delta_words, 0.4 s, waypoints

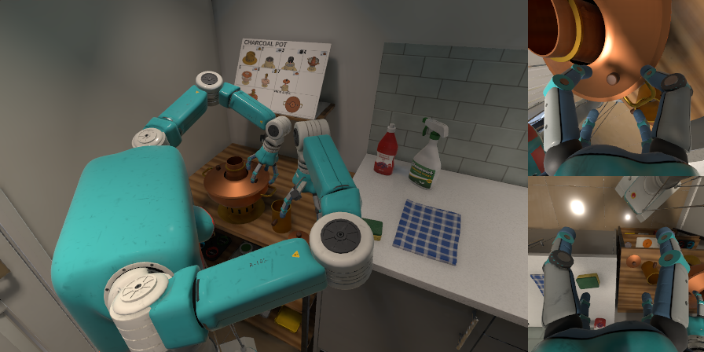R 86 539 604, 0 100 0, -29 0 96, 126, tips 0 -73 123, 72 0 123, 0 72 123, -72 0 123. L -55 663 944, -36 93 8, 48 11 87, 87, tips 0 51 123, 50 0 124, 0 -50 124, -50 0 124. Base. Camera 882, -3 58 81, 100 6 0

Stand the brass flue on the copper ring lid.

R right 0t500500500m500500500 L right 42 down 18 near 31 tipnear 7 cw 26 tipright 3 open 13t500506500i507500500m500492500r493500500
